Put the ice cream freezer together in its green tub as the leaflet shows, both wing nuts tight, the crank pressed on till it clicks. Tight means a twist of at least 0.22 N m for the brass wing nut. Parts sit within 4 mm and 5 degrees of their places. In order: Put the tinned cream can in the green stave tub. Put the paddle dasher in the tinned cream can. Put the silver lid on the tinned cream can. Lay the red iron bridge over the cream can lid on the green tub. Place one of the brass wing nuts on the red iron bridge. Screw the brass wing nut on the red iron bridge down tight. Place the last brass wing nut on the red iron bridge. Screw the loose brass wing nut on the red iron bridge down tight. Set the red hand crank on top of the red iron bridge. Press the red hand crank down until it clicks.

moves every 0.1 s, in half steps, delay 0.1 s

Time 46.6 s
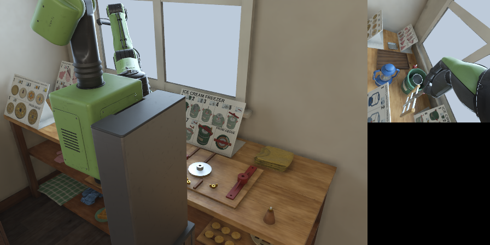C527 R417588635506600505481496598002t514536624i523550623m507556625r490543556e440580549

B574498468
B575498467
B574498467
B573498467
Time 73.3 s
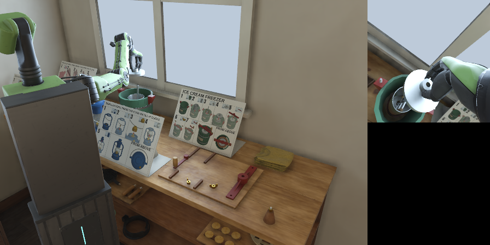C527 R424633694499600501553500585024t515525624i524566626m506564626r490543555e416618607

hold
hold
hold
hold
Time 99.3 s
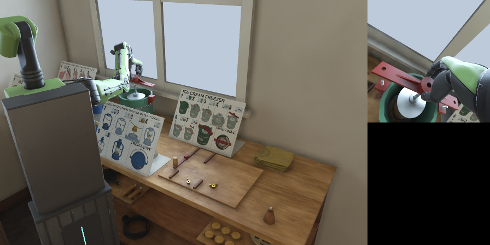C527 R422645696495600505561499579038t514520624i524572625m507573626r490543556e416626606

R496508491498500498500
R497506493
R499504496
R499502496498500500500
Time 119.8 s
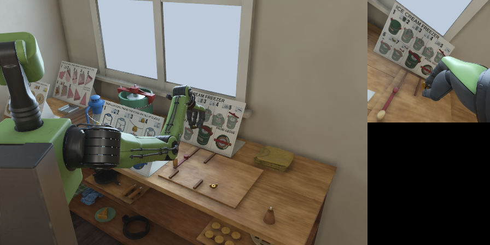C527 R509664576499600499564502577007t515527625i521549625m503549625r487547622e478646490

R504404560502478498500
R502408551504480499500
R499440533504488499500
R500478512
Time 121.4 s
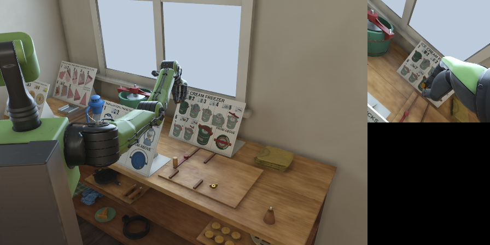C527 R486644602500600501540499592008t515527625i521550625m505549625r487547622e465620510

R498500500 B500500566
B500500571
R498500500 B500500576
R498500500 B500500580
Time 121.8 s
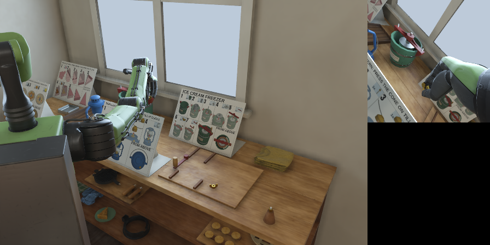C527 R446644616500600501521499598008t515527625i521550625m505549625r487547622e445619520

B500500583
B500500584
B500500584
B500500583
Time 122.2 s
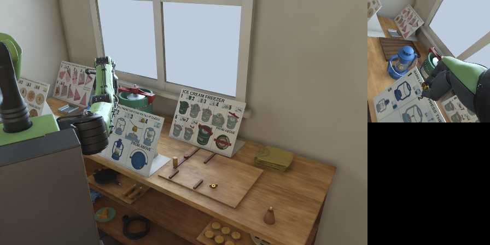C527 R394644621499600501496499600008t515527625i521550625m505549625r487547622e417619528

B500500582
B500500579
B500500575
B500500570
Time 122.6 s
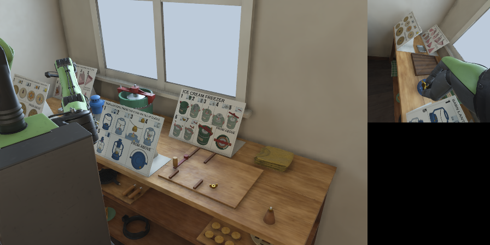C527 R345644614499600500473499596008t515527625i521550625m505549625r487547622e388620529

Rt501517495m500494497 B500500564
R502498500i500495498 B500500558
Rt501518495 B500500550
B499500542
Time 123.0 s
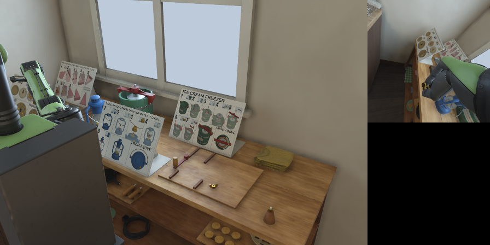C527 R309644601499600500456499590007t515527624i521550625m504549625r487547622e366620525

R502500500 B499500533
B500500524
B501500515
R502500502500500500500
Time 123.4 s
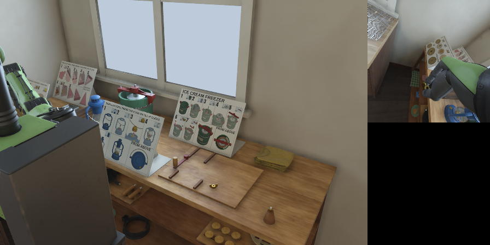C527 R292644592499600500448499585007t514527624i521550625m504549625r487547622e354620521

B504500496
B512500487
B521500479
R495502505t503517495 B529500472
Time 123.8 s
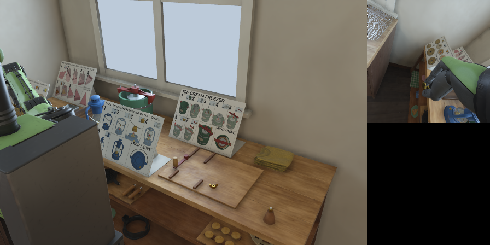C527 R293643595499600501449499586007t514527624i521550625m504549625r487547622e353620522

R497504505 B537499463
B544498456
B551498451
B556497447
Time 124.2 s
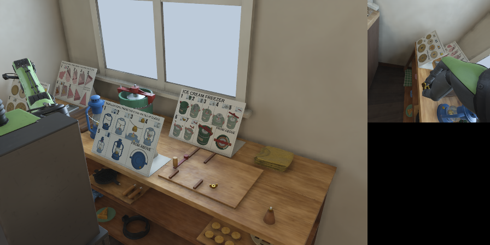C527 R301644615500600501459499591007t515527624i521550625m504549625r487547622e352620535

R498502502 B561497442
Rt503516496i499496498 B566496438
B569496436
B571496432
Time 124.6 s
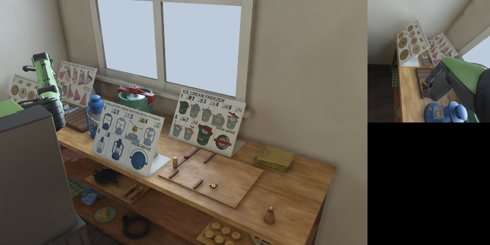C527 R316644644500600501476499597007t515527624i521550625m504549625r487547622e353620555

B573495432
B573495431
R502500500 B572495433
B571496435
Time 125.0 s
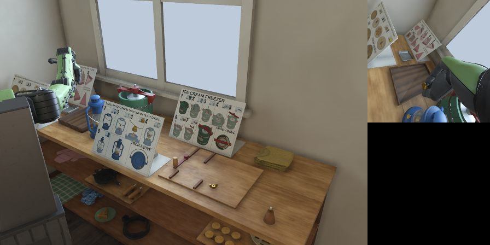C527 R340644674500600501496499600007t515527624i521550625m504549625r487547622e358620579

B569496436
B564496439
B559496443
B554497450
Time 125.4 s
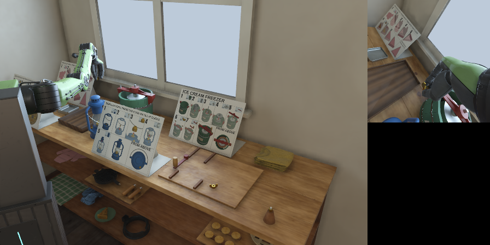C527 R368644697500600500515500599007t515527624i521550625m504549625r487547622e368620601

B549498456
R498498498 B542498462
B535498468
R499498496 B526499476
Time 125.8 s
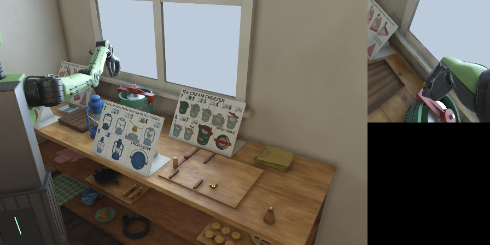C527 R389644710500600500527500596007t515527624i521550625m504549625r487547622e377619615

B518499485
R495498497 B509499491
hold
hold
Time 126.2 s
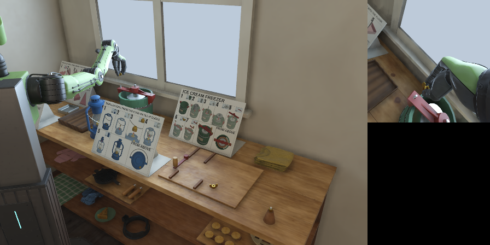C527 R395644714500600500531500595007t515527624i521550625m504549625r487547622e381620621

hold
hold
hold
hold
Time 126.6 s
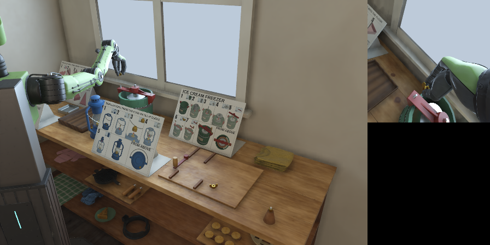C527 R395644713500600501531499595007t515527624i521550625m504549625r487547622e381620621

hold
R498522498500502500500
R498544500
R498550500498502500500
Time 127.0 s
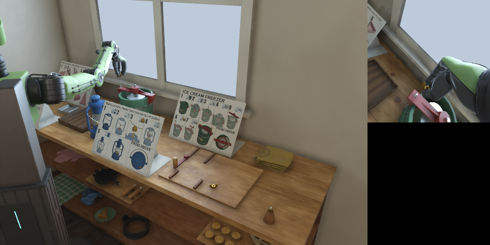C527 R396647713500600500532500595007t515527624i521550625m504549625r487547622e381621620

R500536500
R498520500
hold
R500500500
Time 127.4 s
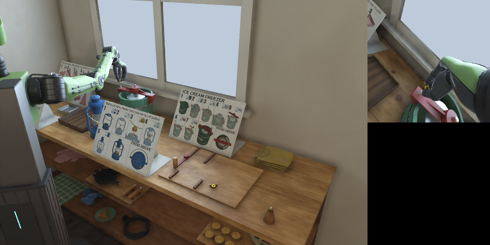C527 R395654713500600500533500595007t515527624i521550625m504549625r487547622e381625619

hold
hold
R500510498500502500500
R500522498
R500524500500502500500
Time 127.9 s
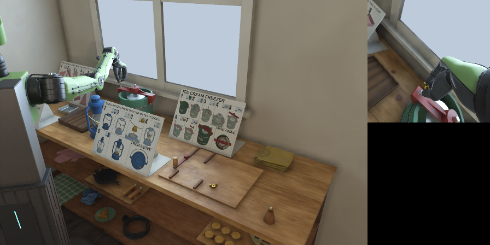C527 R396655713500600500533500594007t515527624i521550625m504549625r487547622e381626619

R500520500
R500516500
R500510500
R500506500500502500500
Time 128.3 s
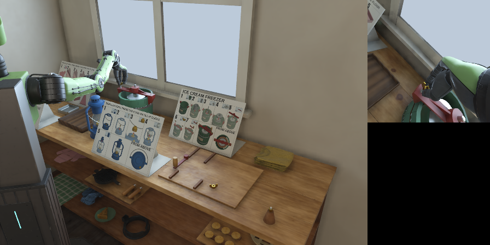C527 R396660713500600500534500594007t515527624i521550625m504549625r487547622e381628619

R500504498
R500504500500500500500
R500504502t501516496
R498504502
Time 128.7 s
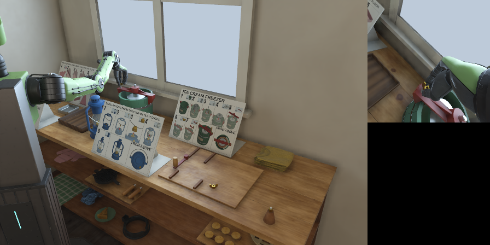C527 R396660713500600500534500594007t515527624i521550625m504549625r487547622e381628618

hold
R498502498
R499502496
R500504498
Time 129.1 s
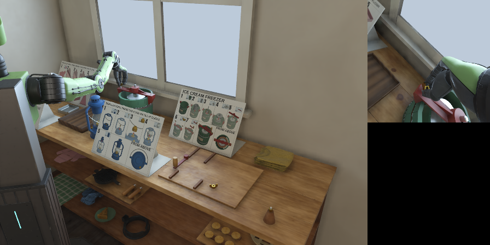C527 R396661713500600500534500594007t515527624i521550625m504549625r487547622e381629618

R500504500
R500502500t502517495i500495498m501493496
R500500500
hold
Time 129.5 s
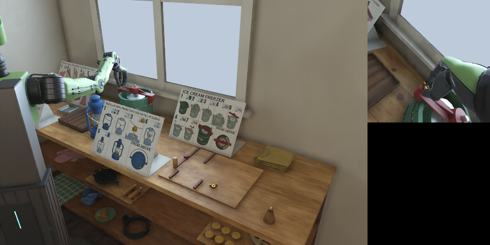C527 R396662713500600500534500594007t515527624i521550625m504549625r487547622e381629618

R500500500
Rt502518495i499495498m500492496
R500506500m500492495
R500510500t502519495i499494498
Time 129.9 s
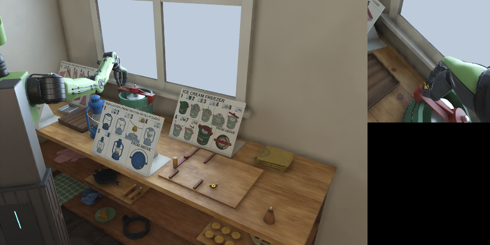C527 R396662713500600500534500594007t515527624i522550625m504549625r487547622e381629618

R500512500
R500510500
R500508500
R502508500t502520494i499492497
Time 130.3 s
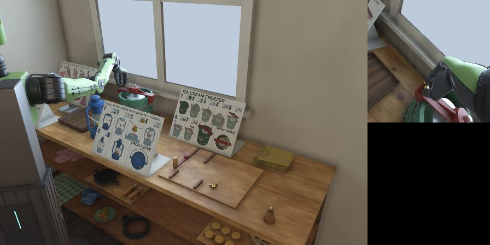C527 R396664713500600500534500594006t515528624i522551626m504548624r487547622e381630618

hold
R502508500
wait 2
Rt501511498i499496499m501496499
Rt500499500i500501500m500499500
Rt500498500i500502501m500501500r500502500
Rt500498499i500503501m500503499r500503500
Rt500497499i500505501m500505499r500505500
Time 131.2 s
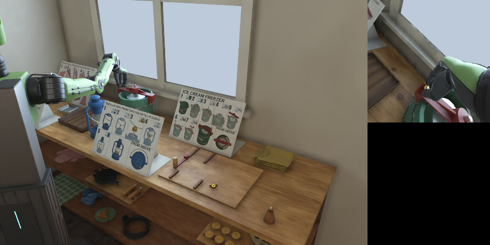C527 R396664713500600500534500594009t515525625i522550626m504548625r487547622e381630618

Rt500494500i500512500m500514500r500512500
Rt500487500i501524498m500517500r499522500
Rt500490500i499528496m500520501r500519500
Rt500497500i498524496r501511500
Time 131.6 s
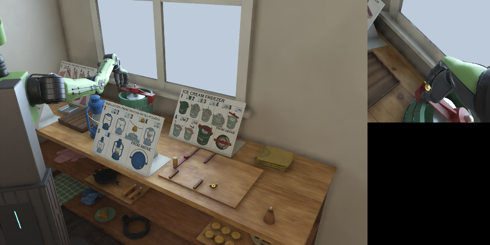C527 R396665713500600500534500594026t515519624i522560626m504561624r487559622e381630618

Rt500504500i499506500r501507500
Rt500506500i500496502
Rt500504500
Ri500495501
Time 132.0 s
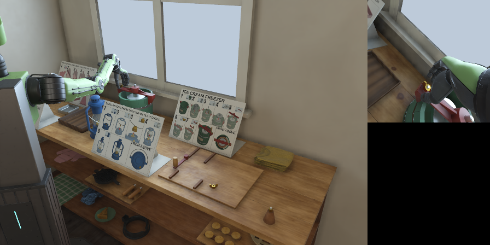C527 R396665713500600500534500594043t515518624i521579624m504574625r488573622e381630618

hold
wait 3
R498498500
hold
R498500500
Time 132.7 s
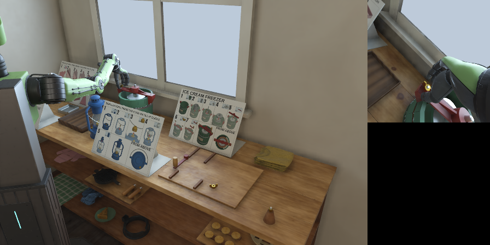C527 R396665713500600500534500594039t515519624i521574625m504574625r488575622e381630618

hold
hold
R500474500
R500452500
R500458500
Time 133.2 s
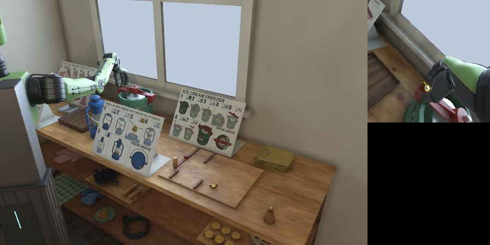C527 R396661713500600500534500594039t515519624i521574625m504574625r488575622e381629618

hold
hold
hold
R500500500
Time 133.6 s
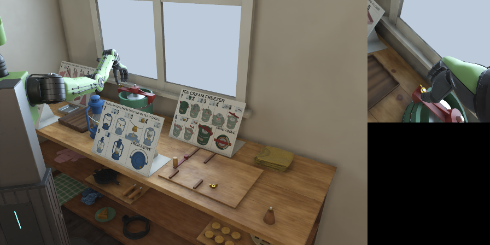C527 R396658713500600500534500594039t515519624i521574625m504574625r488575622e381627619

hold
Rt499497501i499505501m500496498r500499499
Rt500487502i498515502m501483488r500487494
Rt500476501i496525500m502471468r501470475
Rt500473498i495524497m502475458r502467456
Rt500480497i496517497m502487464r501480457
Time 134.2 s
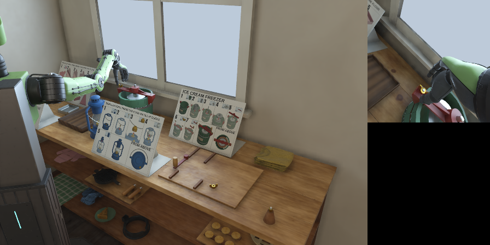C527 R396658713500600500534500594050t515507626i519589627m504556612r489560614e381627619

Rm501497484r501495469
Rm500499494
Ri500501500m500500496r501500494
Rr500500498
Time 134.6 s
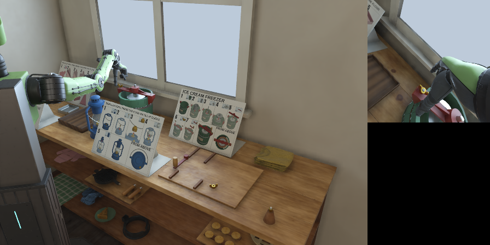C527 R396658713500600500534500594071t515488623i515605624m506543578r490540568e381627619

Rt500506502i500494502
R488498489t500516502i500488502
R474498476t500516501
R466498465i500488500
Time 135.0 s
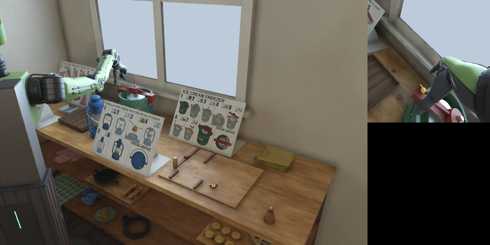C527 R395658712500600500534500594063t515493625i515600625m506543574r490540566e381629618

R465498460500502500500t500507499i500490499
R475500470t500512500i500489500
R488502487t500514500i500488500
R496514499t500502500i500498500
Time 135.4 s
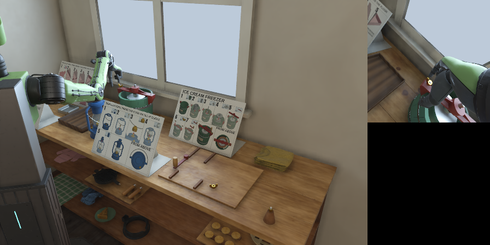C527 R389658705500600501535499594041t515508624i515585625m506543574r490540566e380639614

R500528502t500505500i500493500m500500499r500500498
R502526509t500502500m500500501r500500499
R505518515t500503500i500496500
R510508522t500503500m500500501r500500501
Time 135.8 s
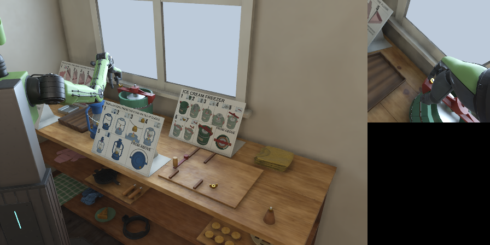C527 R388661705500600500535500594028t515516625i516574625m506543574r490540565e380641614

R516504520t500505499i500496499m500500499
R520502514t501512498i501491498m500500497r500500498
R521500506500502500500t500501500i499505501m500501500r500500501
R518486502m500500501r500500501
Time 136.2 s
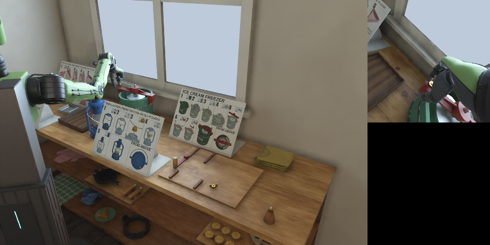C527 R391662709500600500535500594018t515522624i516567624m506543573r490540566e380636616

R513470498500502500500i497512502r500500501
R507472475500506500500i498509501
R507486446500514500500i498506500
R504514450500512500500i500499500
